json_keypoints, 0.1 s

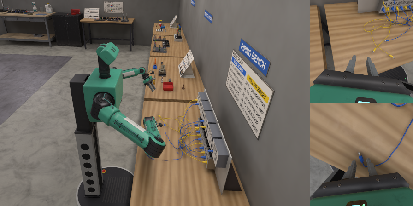R 376 -76 70, 7 5 -100, 62 -78 0, 33. L 382 554 217, 56 -27 -79, -44 -90 0, 33. Base. Camera 387 -1402 1184, 1 87 -50, 100 1 3
{"right": {"points": [368.0, -83.0, 189.1, 360.0, -55.8, 69.5, 393.0, -97.0, 69.6]}, "left": {"points": [315.0, 586.4, 311.4, 370.2, 530.2, 217.2, 393.2, 577.5, 217.0]}, "base": [0.0, 0.0, 0.000]}

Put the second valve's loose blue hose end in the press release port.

{"right": {"points": [366.7, -83.8, 182.5, 357.8, -56.9, 62.9, 392.1, -97.1, 63.0]}, "left": {"points": [315.0, 586.4, 311.4, 370.2, 530.1, 217.2, 393.2, 577.5, 217.0]}}
